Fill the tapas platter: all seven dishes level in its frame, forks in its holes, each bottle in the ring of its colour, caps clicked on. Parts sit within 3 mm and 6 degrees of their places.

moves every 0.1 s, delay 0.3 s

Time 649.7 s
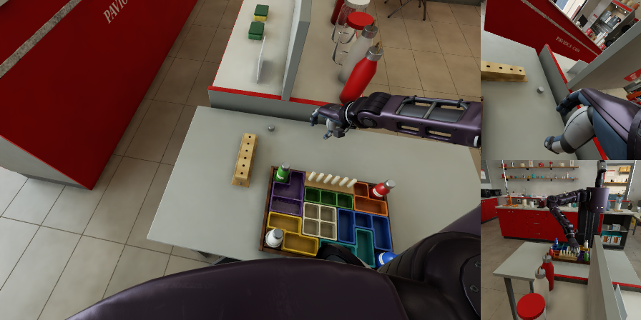C561 R557640358499600500461500592045t513511605i520568605m506568605r492534556l482533550e601562291

R452552542501513500500e427542537
R464547531501510499500
R479535517501506499500
R492521507501504499500
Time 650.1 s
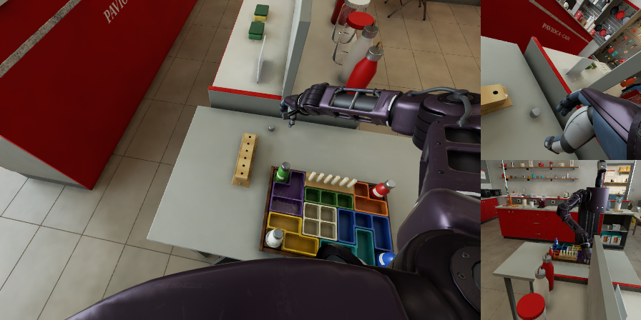C561 R538652375499600499477501597045t513511605i520568605m506568605r492534556l482533550e584572305

hold
hold
hold
hold
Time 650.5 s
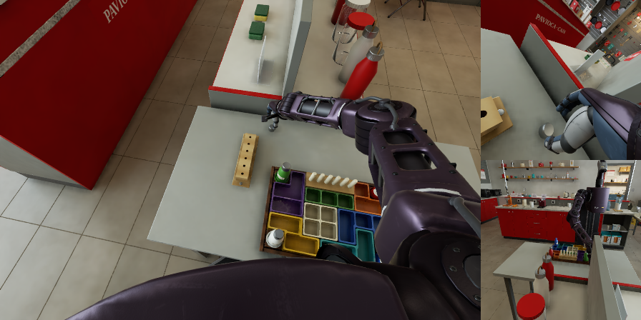C561 R531664381500600500485500599045t513511605i520568605m506568605r492534556l482533550e564583311

hold
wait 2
R501499498
hold
hold
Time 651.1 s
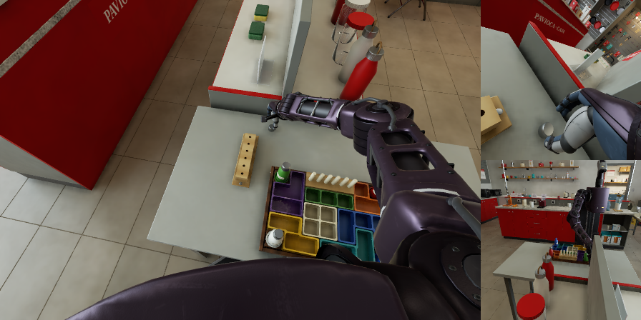C561 R531664382500600500485500599045t513511605i520568605m506568605r492534556l482533550e564583311

hold
R499504499
R499508499
R499515498
R499518499500499500500
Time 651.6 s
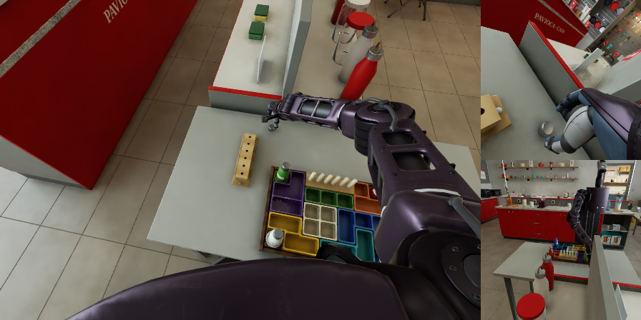C561 R531664381500600500485500599045t513511605i520568605m506568605r492534556l482533550e564583311

R499518499
R499513499
hold
hold
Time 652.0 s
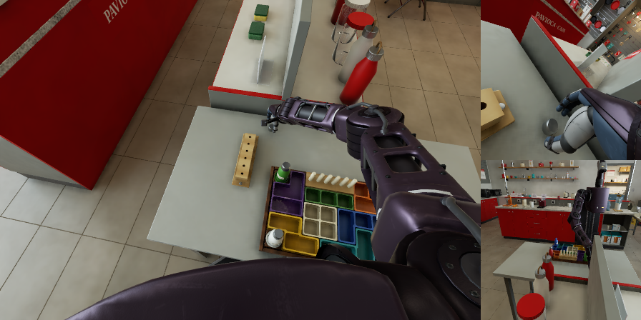C561 R531670381500600500484500599045t513511605i520568605m506568605r492534556l482533550e559587310

hold
Rt500505500i500495500m500495500
hold
Rt500505500i500495500m500495500
Rt500504500i500495500m500495500
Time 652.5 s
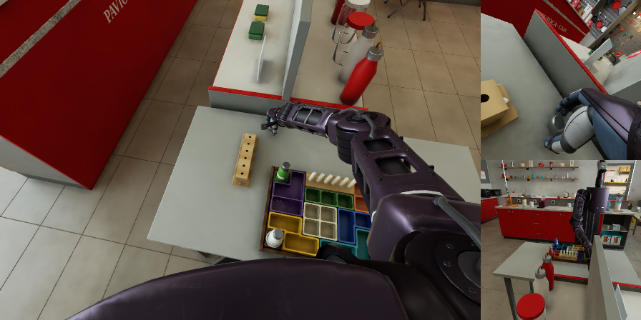C561 R531673381500600500484500599045t513511605i520568605m506568605r492534556l482533550e558589310

Rt500504500i500495500m500495500
Rt500504500i500495500m500495500
Rt500504500i500495500m500495500
Rt500505500i500495500m500495500
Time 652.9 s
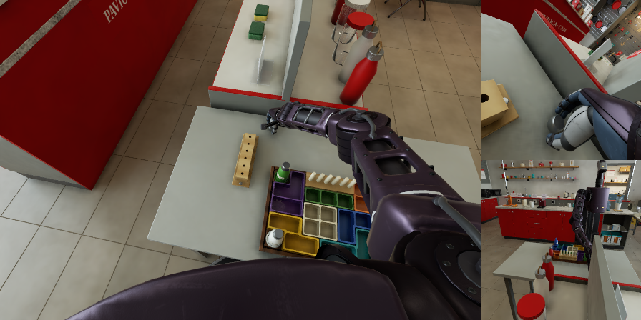C561 R531673381500600500484500599033t513516605i520562605m506562605r492534556l482533550e558589310

Rt500505500i500495500m500494500
Rt500502500m500494500
Rt500504499m500498499
Rt501512496i499495498m499496497r500500498l500500499
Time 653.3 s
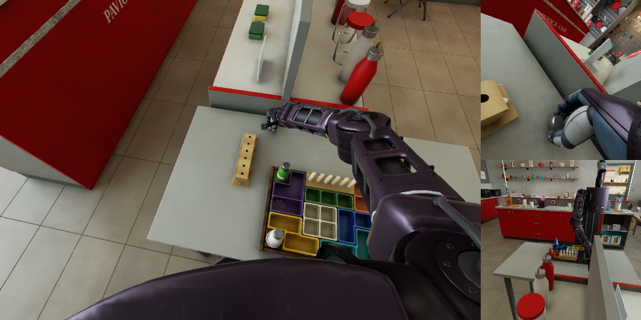C561 R531673381500600500484500599022t513521605i520556605m506556605r492534556l482533550e558589310

Rt502520494i498492497m499493496l501500498
Rt502521493i498491496m499492496r500500497
Ri498489497m500491497l501500498
Rt501519494r500500498l501500498
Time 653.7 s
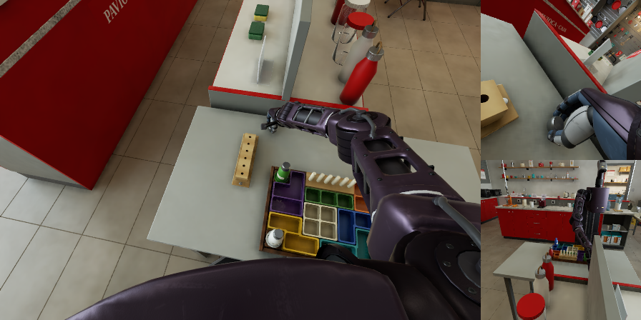C561 R531673381500600500484500599020t513521605i521554606m506553605r492534555l482533550e558589310

R500496498r500500498
R500488497r500500498l500500498
R505475489
R513460476t502519494m499491496r500500498l500500498
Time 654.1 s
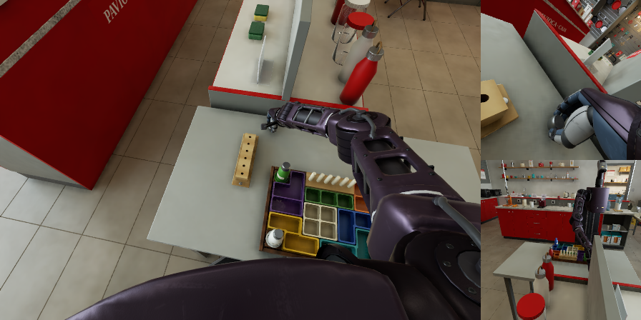C561 R531673381500600500484500599018t513523604i520554606m505553605r492534552l483533547e559588310

R522449460e569464482
R530443447e573462470
R534443437r500501498l500501499e571462459
R536446434499500500500e564464451
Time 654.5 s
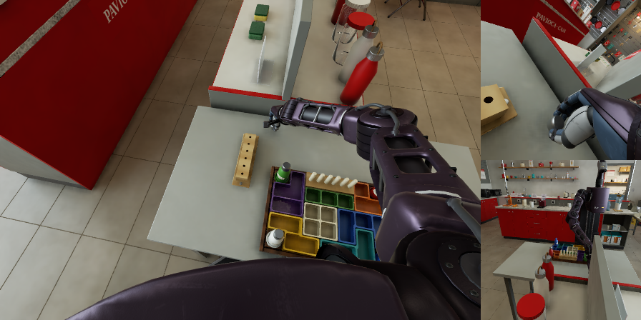C561 R534665377500600500484500599018t512523604i520554606m505553605r492534550l482533545e570583308

R536456433e555466446
R536472433
R536487433
R536496433
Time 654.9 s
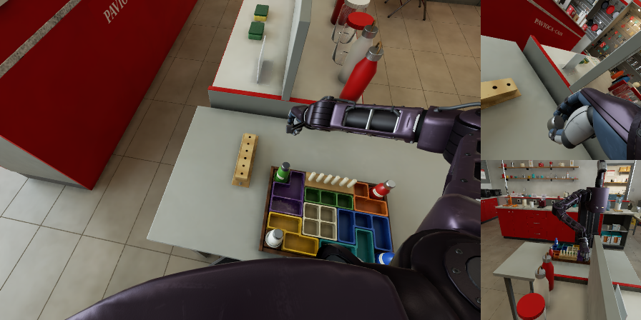C561 R547641353500600501485499599018t512523604i520554606m505553605r492534548l482534544e601566289

R537499433
R536501434
R536501434
R536501434e507468440
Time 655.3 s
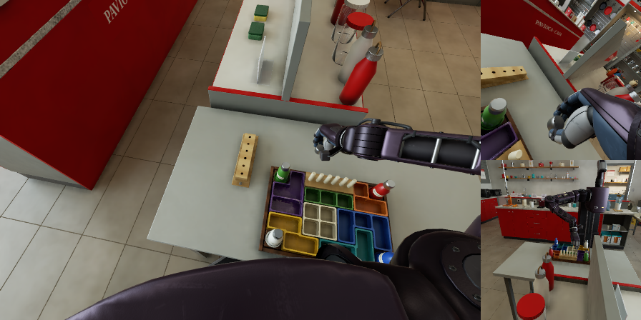C561 R561636328500600501485499599018t512523604i520554606m505553605r492534548l482534544e613558267

R536500434e501469437
R536500435e495473434
R536500435e488477432
R537500435e481481427
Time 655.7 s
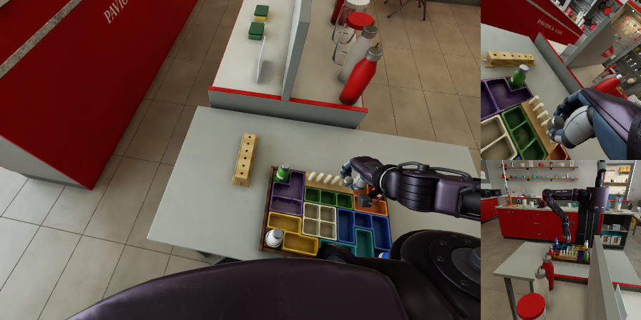C561 R576636303500600500484500599018t512523604i520554606m505553605r492534548l482534544e617546244

R534503439e476491430
R530509446e475502440
R522514459e479511456
R513516476
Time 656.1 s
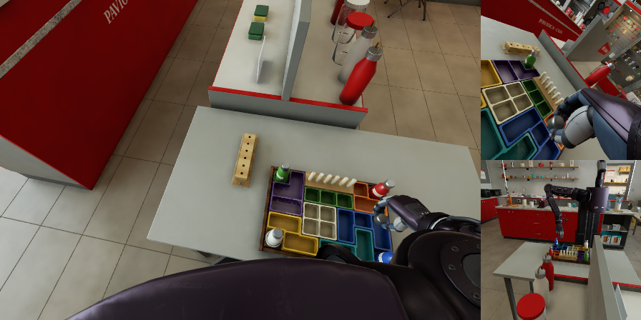C561 R590636278500600500484500599018t512523604i520554606m505553605r492534548l482534544e610538216

R505513491
R501507499499500500500
hold
hold
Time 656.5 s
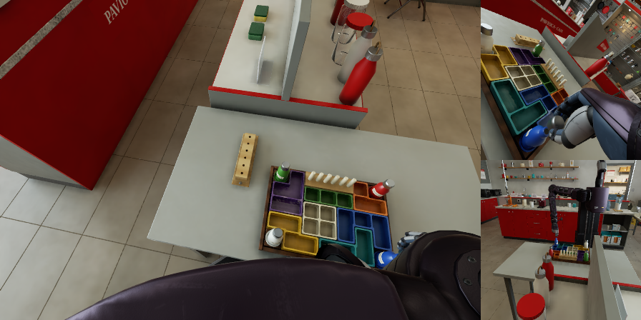C561 R598641264500600500484500599018t512523604i520554606m505553605r492534548l482534544e604543204

hold
hold
hold
R498499503
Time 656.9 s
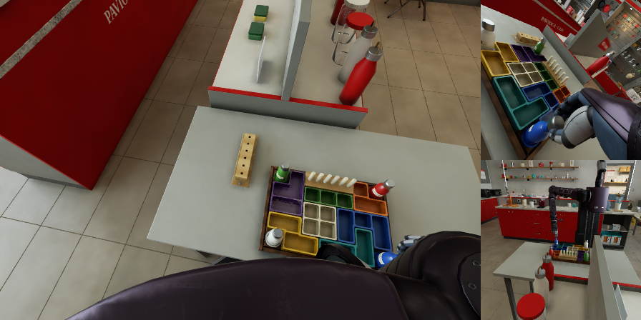C561 R598642264500600499484501599018t512523604i520554606m505553605r492534548l482534544e605543204

hold
hold
R499500501
Ri498488496m500492497r500501499l500501499
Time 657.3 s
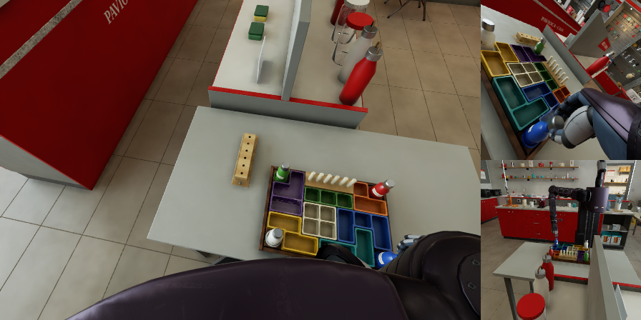C561 R598642264500600499484501599018t512523604i520554606m505553605r492534548l482534544e605543205

R499500501
R499500501
R499502501
R499505500
R499508500
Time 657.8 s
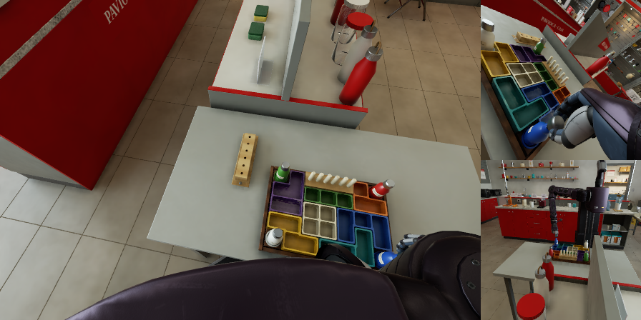C561 R598642264500600499484501599018t512523604i520554606m505553605r492535547l482535543e605543205

R499509500
R498508501
R499506501500501500500
hold
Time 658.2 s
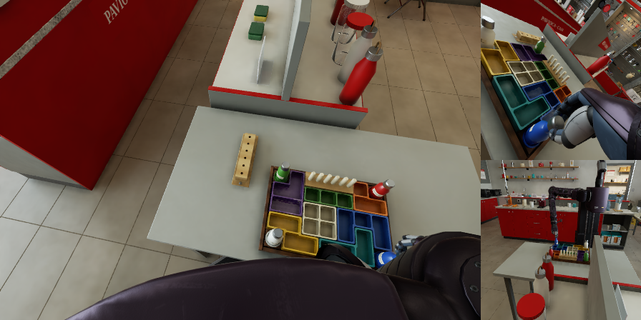C561 R598645264500600499484500599018t512523604i520554606m505553605r492535547l482535543e605545205

R499501501
hold
hold
R499501501
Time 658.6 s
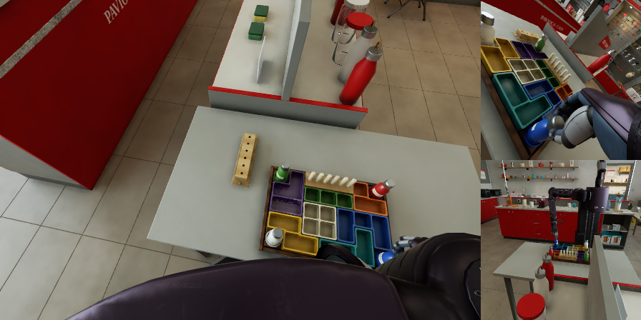C561 R598647264499600499485500599018t512523604i520554606m505553605r492535547l482535543e605548205

R499503501t501518495r499501500
R499505501
R499507501
R499506500
R499505501
R499504500500500500500
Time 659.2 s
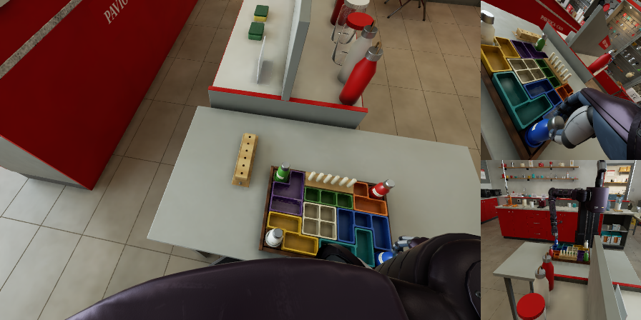C561 R598648264499600500485500599018t512523604i520554606m505553605r491536547l482535543e605549205

hold
hold
hold
R499500500t502519494
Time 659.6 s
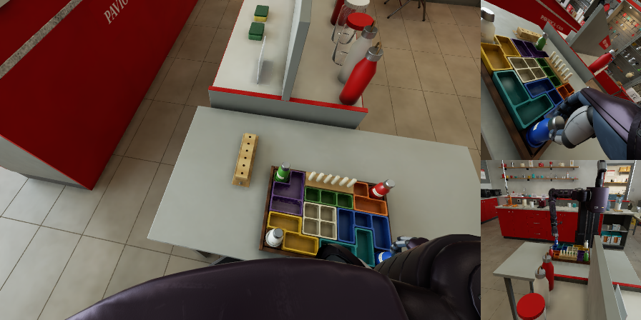C561 R598649264499600500485500599018t512523605i520553605m505552605r491536547l482535543e605551205

R499497500
R499494501
R499492501
hold
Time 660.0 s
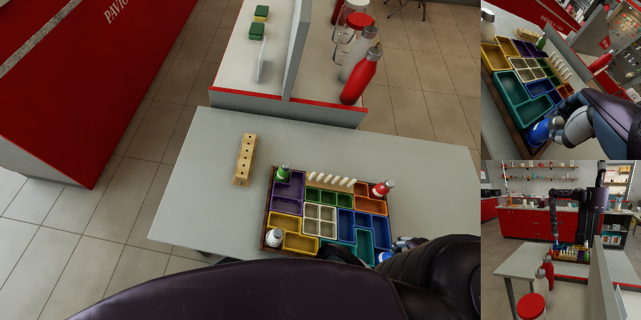C561 R598649264499600500485500599018t512523604i520553605m505553605r491536547l482535543e605550205

hold
hold
hold
R499501501
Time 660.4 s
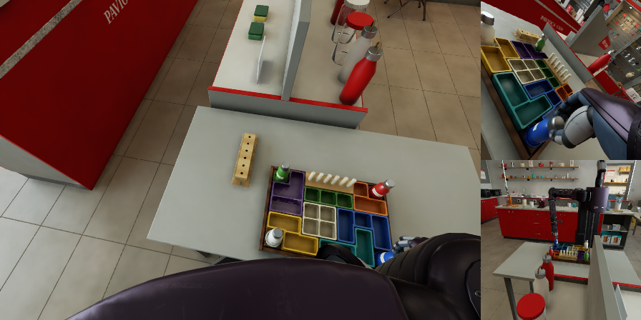C561 R598647264499600500485500599018t512523604i520553605m505553605r491536547l482535543e605548205

R499503501
R499505501
R499505500
hold
hold
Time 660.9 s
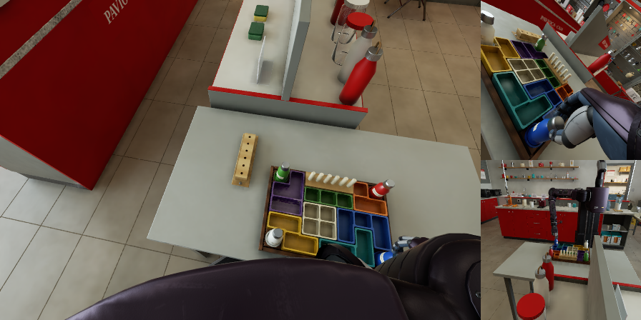C561 R598648264499600500485500599018t512523604i520553605m505553605r491536547l482535543e605549204

Rt503519494i498489496
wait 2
Rt502510498i499494499m500496499
R498500501t499500500i501500500m500499500
Rt500498500i500502500m500502500
Rt500496500i500504500m500504500
Rt501491500i500511500m500512500r500500501l500500501
Rt501488500i500513500m500514500r500499504l500499504
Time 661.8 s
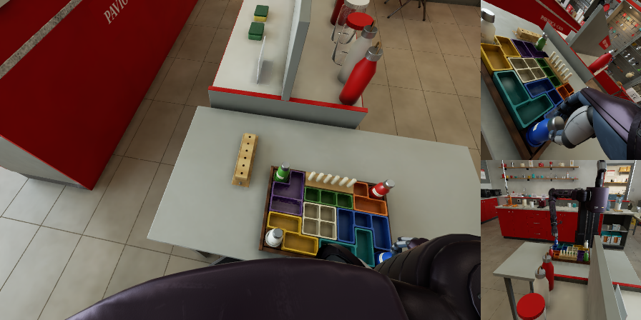C561 R598649264499600500485500599021t511520605i520554606m505553605r491536547l482535543e605550205

R499500501t501493500m500510500r500499503
Ri500504500r500499505
Rr500500503l501498503
Rm501500500l501499503
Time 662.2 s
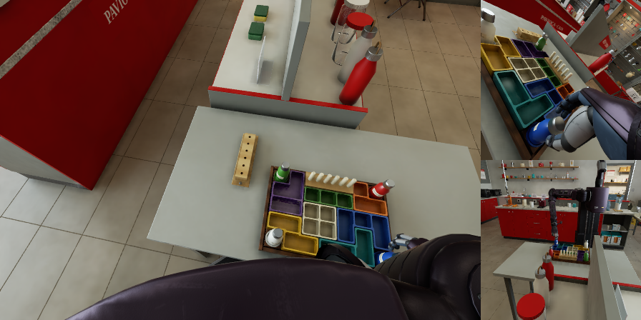C561 R598649264499600500485500599042t512511605i520566606m505566606r491535550l482534545e605550204

Rr500500502
hold
Rl500500501
Rr500499501
hold
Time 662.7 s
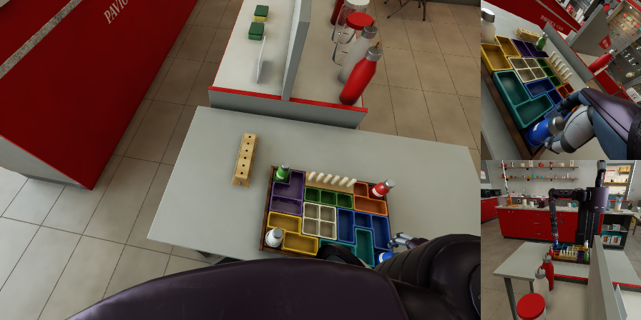C561 R598649264499600500485500599045t512510605i520568606m506568606r491534555l482532550e605550205

R499498501
R499492501
R499483500
R502469498
R506456496
R512448491
R517448486
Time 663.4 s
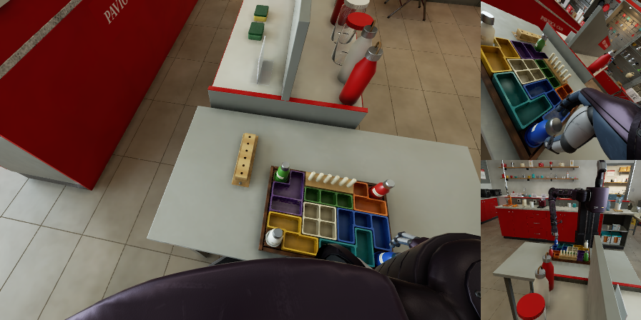C561 R598646264499600500485500599045t512510605i520568606m506568606r491534555l482532550e605547204

R521456482e475467482
R522466482e485468497
R519482486e495479505
R516495491501500499500e499493503
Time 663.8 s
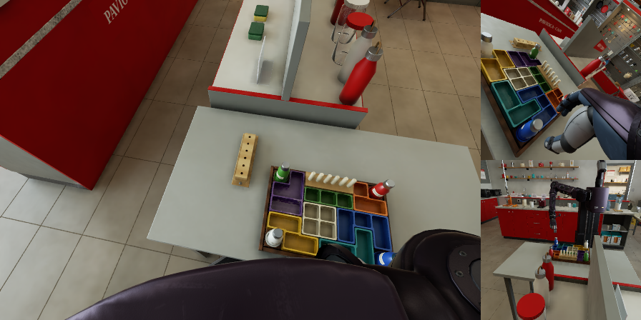C561 R604626259500600499485500599045t512510605i520568606m506568606r491534555l482532550e596528197

R509504495
R503506497
R499504499
hold
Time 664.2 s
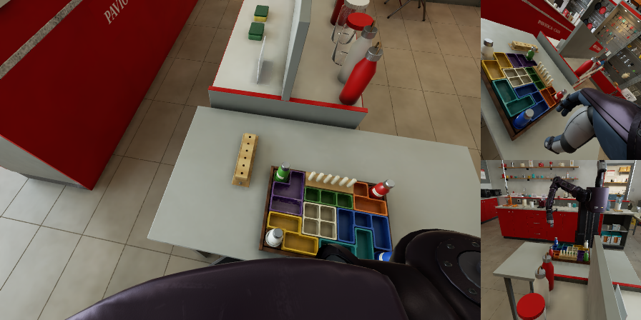C561 R610620255500600500485500599045t512510605i520567606m506568606r491534555l482532550e595523199

hold
hold
hold
hold
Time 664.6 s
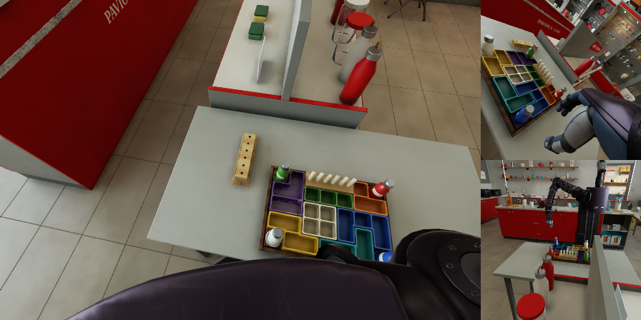C561 R612621254500600501485500599045t512510605i520567606m506568606r491534555l482532550e595524198

hold
hold
hold
hold
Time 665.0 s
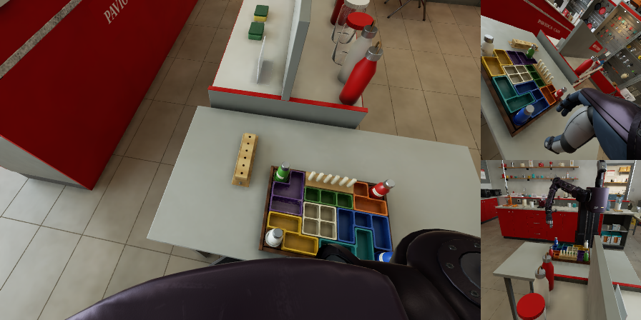C561 R611621254500600500485500599045t512510605i520567606m506568606r491534555l482532550e595524198

hold
hold
hold
hold
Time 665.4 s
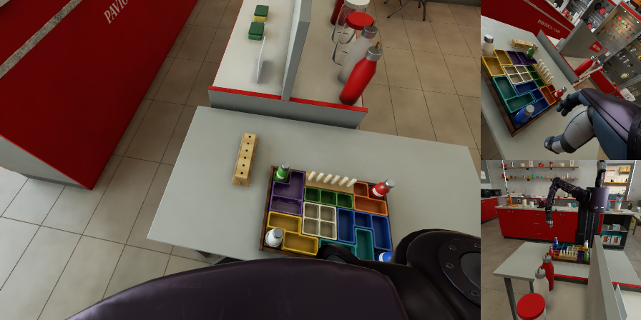C561 R611621254500600500485500599045t512510605i520567606m506568606r491534555l482532550e595524198

done
